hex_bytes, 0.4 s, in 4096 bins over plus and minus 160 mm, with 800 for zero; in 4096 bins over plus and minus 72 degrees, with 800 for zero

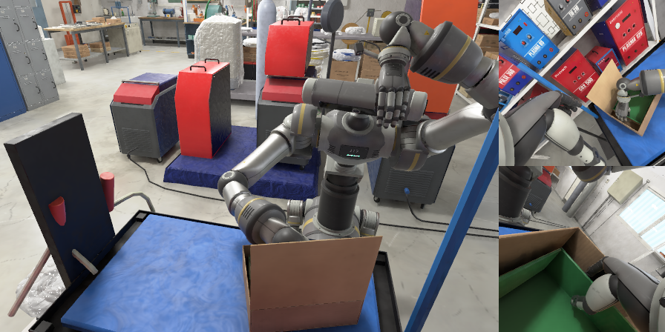R 206 661 561, 14 99 1, 96 -13 24, 11, tips 13 27 104, 17 52 105, 4 50 105, -10 52 103, -23 53 92. L 304 244 678, 0 100 0, 24 0 97, 81, tips 13 10 103, 18 -89 104, 3 -89 105, -11 -90 102, -24 -88 86. Camera 1535, 0 49 87, 100 -1 0

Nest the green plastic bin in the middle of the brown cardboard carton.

7F17FF7CE7DB801801DD08008008008008008007F380A7FF800800800800800800800800800800800800000800800800800800800800800800800800800800800800
